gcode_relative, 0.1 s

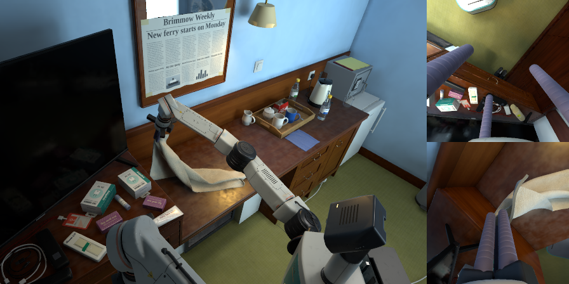R 736 -675 308, 27 -18 -95, -70 -71 -7, 9. L 574 147 481, 0 0 -100, 0 100 0, 116. Camera 453 425 1205, 0 -78 -62, -99 -7 9

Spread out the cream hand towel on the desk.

T1 G91 G1 X0.1 Y-0.8 Z0.8 A1.3 B-0.7 C-3.8 S5.3
